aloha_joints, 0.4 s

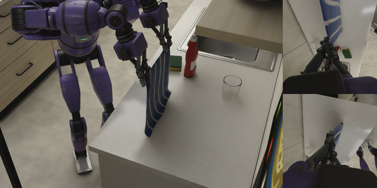R joints 147 49 -89 80 -69 72 -74, 672 88 267, 29 30 -91, -62 -66 -42, 0. L joints -19 131 82 114 102 -104 15, 503 247 268, 29 30 -91, -62 -66 -41, 0. Torso joints 376. Camera 1619 -305 1068, -71 28 -65, 37 93 0
[-0.327, 2.293, 1.427, 1.986, 1.778, -1.813, 0.257, 0.00, 2.565, 0.864, -1.562, 1.402, -1.197, 1.248, -1.295, 0.00, 0.376]

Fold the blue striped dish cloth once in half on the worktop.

[-0.337, 2.275, 1.395, 1.928, 1.640, -1.810, 0.150, 0.04, 2.544, 0.775, -1.541, 1.265, -1.222, 1.182, -1.342, 0.00, 0.376]
